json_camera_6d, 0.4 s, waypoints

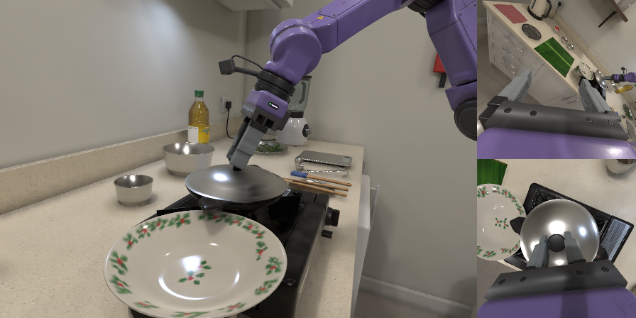R -2 -3 507, -46 87 16, -16 -26 95, 33. L 420 26 -176, -91 30 28, 2 -65 76, 94. Camera 319, 5 -96 -26
{"right": {"position": [-0.002, -0.003, 0.507], "rotation": [-0.873, -0.409, -0.265, -0.165, -0.265, 0.950], "gripper": 0.033}, "left": {"position": [0.420, 0.026, -0.176], "rotation": [-0.408, -0.704, -0.582, 0.024, -0.645, 0.764], "gripper": 0.094}}

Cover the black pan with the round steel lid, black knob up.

{"right": {"position": [-0.003, -0.003, 0.506], "rotation": [-0.872, -0.412, -0.264, -0.164, -0.261, 0.951], "gripper": 0.060}, "left": {"position": [0.420, 0.026, -0.177], "rotation": [-0.408, -0.704, -0.582, 0.025, -0.646, 0.763], "gripper": 0.094}}
